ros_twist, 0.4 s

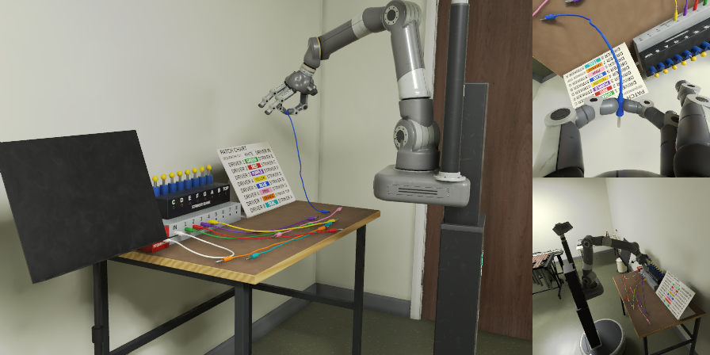R 600 -260 420, 48 -4 -88, 53 81 26, 5, tips 0 -17 157, 30 98 176, 0 12 160, -30 95 176. Base. Camera -202 1986 545, 36 -92 -16, -93 -37 1

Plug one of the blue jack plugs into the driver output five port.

twist: {linear: {x: 0.090, y: 0.197, z: -0.150}, angular: {x: 0.19, y: 0.07, z: 0.21}}
gripper: {position: 0.000}
thumb: {thumb_x: 0.000, thumb_y: 0.000, thumb_z: 0.000}
index: {index_x: 0.000, index_y: 0.000, index_z: 0.000}
middle: {middle_x: 0.000, middle_y: 0.000, middle_z: 0.000}
ring: {ring_x: 0.000, ring_y: 0.000, ring_z: 0.000}
cmd_vel: {linear: {x: 0.000, y: 0.000}, angular: {z: 0.000}}
